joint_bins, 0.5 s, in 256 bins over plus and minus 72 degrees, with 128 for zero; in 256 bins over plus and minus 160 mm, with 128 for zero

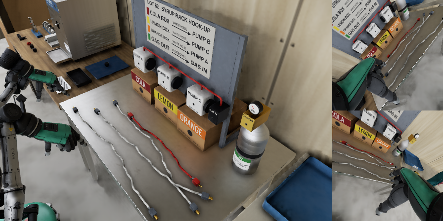R joints 136 39 -57 110 86 -115 66, 484 -111 283, 0 0 -100, 100 0 0, 72, tips 15 -12 123, 15 106 124, 6 44 75, -10 40 69, -22 39 61. L joints 126 64 -43 125 94 -115 57, 434 228 255, 0 0 -100, -100 0 0, 72, tips 15 12 123, 15 -106 124, 6 -44 75, -10 -40 66, -21 -39 60. Torso joints 55. Base. Camera 634 -734 944, 22 71 -67, 95 -31 -1

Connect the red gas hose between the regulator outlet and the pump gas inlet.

128 128 128 128 128 128 128 190 128 128 128 128 128 128 128 128 128 128 129 126 128 127 127 128 128 128 128 128 128 128 191 128 128 128 128 128 128 128 128 128 128 128 128 128 128 128 128 150 117 131
